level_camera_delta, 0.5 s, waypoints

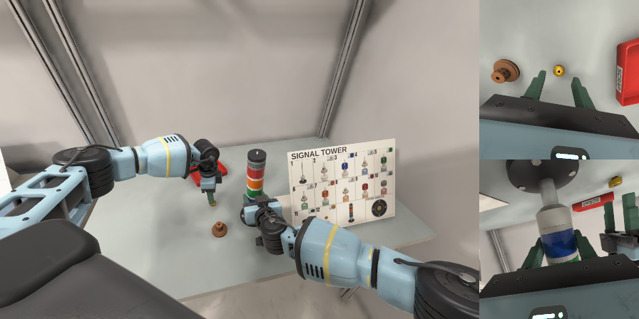R 52 515 458, -19 34 92, -98 1 -20, 55. L -108 563 508, 1 100 0, -3 0 100, 50. Base. Head 25 37. Camera 621, 0 61 80, 100 0 0

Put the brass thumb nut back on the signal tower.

R500501500500500500535 L500524499500500500490 B500500500 E499500
